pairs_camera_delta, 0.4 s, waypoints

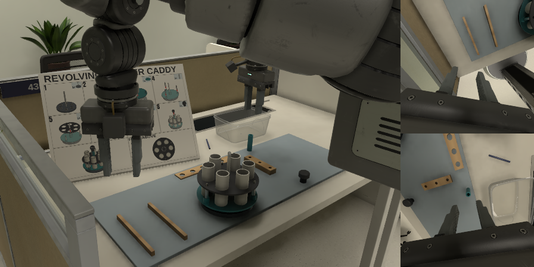R 161 -78 1117, -3 92 39, -57 -33 75, 37. L -137 61 642, -3 92 40, 100 2 1, 40. Base. Camera 1268, 3 -92 -39

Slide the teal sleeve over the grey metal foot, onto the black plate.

R: position x=-1 y=+51 z=+25 rotation rx=+0.4 ry=+0.0 rz=-0.1 grip=-5 | L: position x=+0 y=+0 z=+0 rotation rx=-0.1 ry=+0.0 rz=+0.0 | base forward=+0 left=+0 turn_left=+0.0
